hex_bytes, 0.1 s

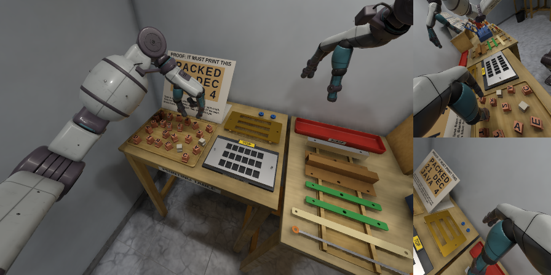R 343 234 459, 0 100 0, -5 0 100, 119, tips 21 -14 152, 30 130 154, 6 130 155. L -59 374 492, 0 100 0, -98 0 19, 19, tips 21 -31 153, 23 -85 155, 9 -55 93. Base. Head -3 46. Camera 492, 0 72 70, 100 0 0

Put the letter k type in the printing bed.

80080080080080080000080080080080080080080080080080079C8578078078CFD83800800800800800800800800800800800800800800
